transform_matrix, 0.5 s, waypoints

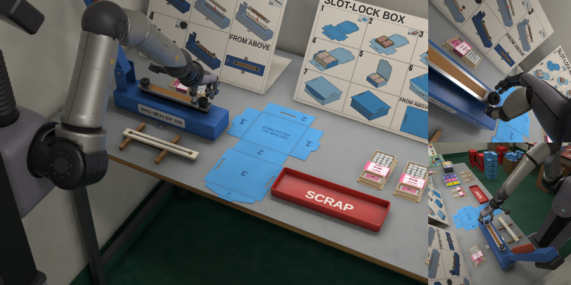R 542 -171 97, 0 0 -100, 99 -17 0, 38, tips 13 14 104, 20 65 105, 5 65 105, -8 33 56. Camera -685 -938 1239, 64 39 -67, 49 -87 -3
matrix: 0.172 0.985 0.002 0.542 0.985 -0.172 0.002 -0.171 0.002 0.002 -1.000 0.097; gripper: 0.038; thumb: 0.013 0.014 0.104; index: 0.020 0.065 0.105; middle: 0.005 0.065 0.105; ring: -0.008 0.033 0.056

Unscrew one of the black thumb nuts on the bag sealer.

matrix: 0.169 0.986 0.001 0.542 0.986 -0.169 0.001 -0.171 0.001 0.000 -1.000 0.095; gripper: 0.005; thumb: 0.015 0.042 0.098; index: 0.019 0.049 0.103; middle: 0.005 0.047 0.102; ring: -0.008 0.033 0.054
